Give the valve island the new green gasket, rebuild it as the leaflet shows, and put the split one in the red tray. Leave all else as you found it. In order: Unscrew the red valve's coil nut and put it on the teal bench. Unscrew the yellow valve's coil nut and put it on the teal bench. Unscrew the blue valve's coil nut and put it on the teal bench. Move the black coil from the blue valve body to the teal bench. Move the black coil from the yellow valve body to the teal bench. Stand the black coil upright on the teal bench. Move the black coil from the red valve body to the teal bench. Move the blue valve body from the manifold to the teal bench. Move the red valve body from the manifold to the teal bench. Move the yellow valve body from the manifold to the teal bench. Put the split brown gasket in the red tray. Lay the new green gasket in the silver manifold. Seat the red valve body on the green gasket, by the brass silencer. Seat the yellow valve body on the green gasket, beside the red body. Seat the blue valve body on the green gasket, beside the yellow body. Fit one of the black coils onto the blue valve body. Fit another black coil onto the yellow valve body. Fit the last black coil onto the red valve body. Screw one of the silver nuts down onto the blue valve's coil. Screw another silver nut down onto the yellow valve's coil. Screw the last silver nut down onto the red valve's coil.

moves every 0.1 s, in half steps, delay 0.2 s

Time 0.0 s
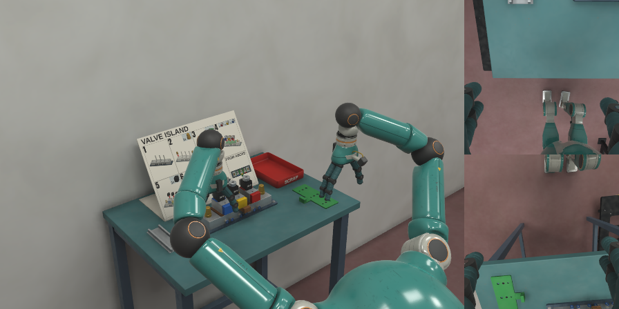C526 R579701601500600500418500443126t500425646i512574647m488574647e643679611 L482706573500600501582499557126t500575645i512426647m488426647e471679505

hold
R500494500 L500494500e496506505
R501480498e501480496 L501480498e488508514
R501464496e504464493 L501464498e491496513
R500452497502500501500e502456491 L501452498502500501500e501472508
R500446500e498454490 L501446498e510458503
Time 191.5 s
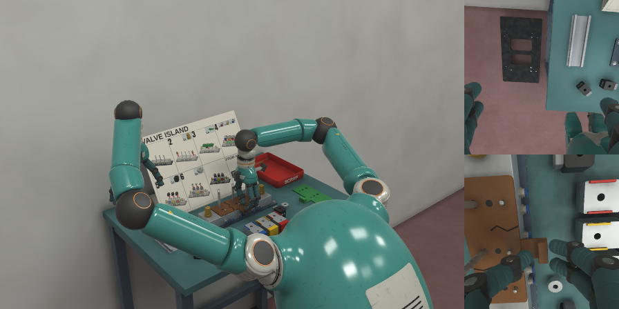C526 R506736636500600500561500420015t500483645i512515647m488515647e573684667 L428687579500600501579499561126t500575645i512426647m488426647e440664514

Rt500504500i500501500m500501500
Rt500504500
Rt500514493i500486494m500486494
Rt500528483i500473487m500473487
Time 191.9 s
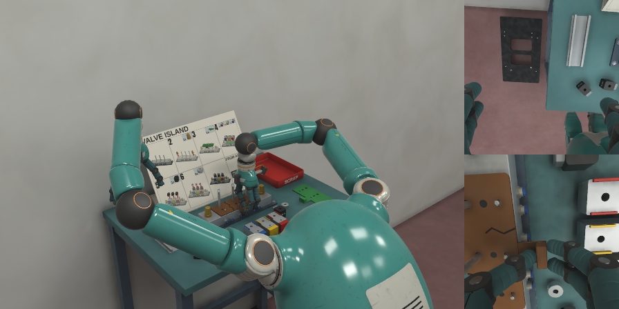C526 R506738636500600500561500420011t500486645i512514647m488514647e573685668 L428687579500600501579499561126t500575645i512426647m488426647e440664514

Rt500537471i500465479m500465479
Ri500467480m500467480
Rm500467481
Rt500536473
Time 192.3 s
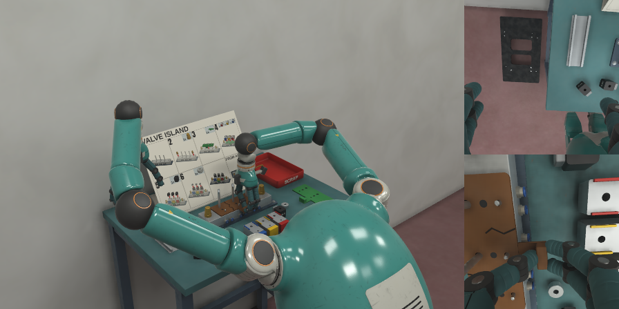C526 R506738636500600500561500420005t500489644i512511646m488511646e573685668 L428687579500600501579499561126t500575645i512426647m488426647e440664514

hold
R499494502
R497488503
R497480503500500500500
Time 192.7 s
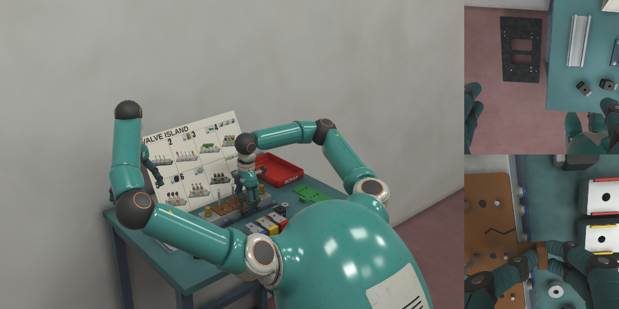C526 R506738636500600500561500420005t500490644i512512646m488512646e573685668 L428687579500600501579499561126t500575645i512426647m488426647e440664514

R499476502
R499472502
R499472502
R499472502
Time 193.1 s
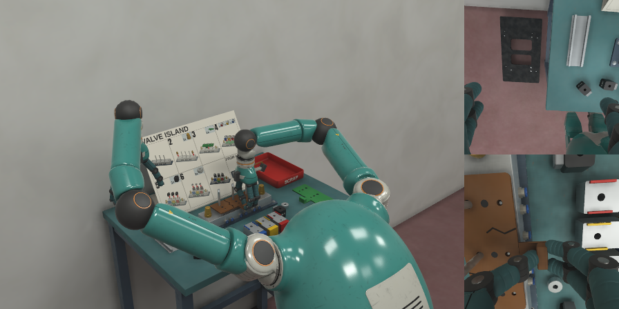C526 R506735636500600500561499420005t500490644i512512646m488512646e573684667 L428687579500600501579499561126t500575645i512426647m488426647e440664514

R499474502
R499474502
R499472502
R499472502
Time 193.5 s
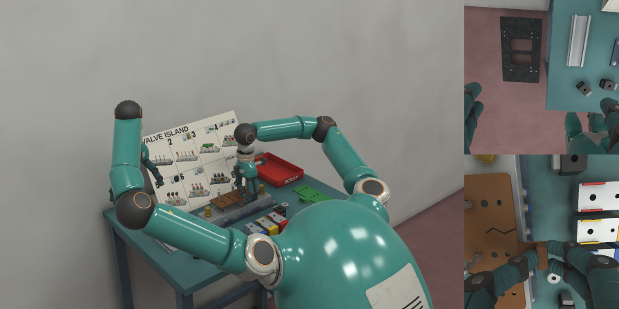C526 R506729636500600499561499420005t500490644i512512646m488512646e573681666 L428687579500600501579499561126t500575645i512426647m488426647e440664514

R499472502e501480493
R499474502
R499474502
R499472502
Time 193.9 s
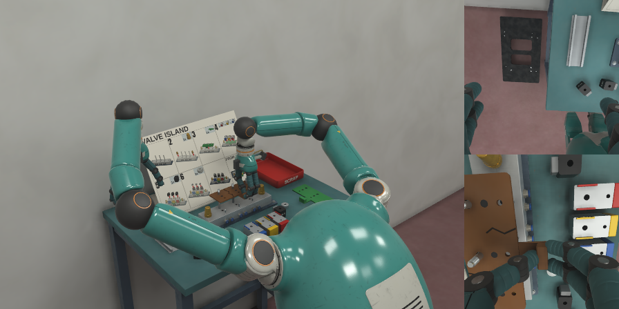C526 R506723636500600499561499420005t500490644i512512646m488512646e573678665 L428686579500600501579499561126t500575645i512426647m488426647e440664514

R499472502
R499476502
R500480500
R500488500
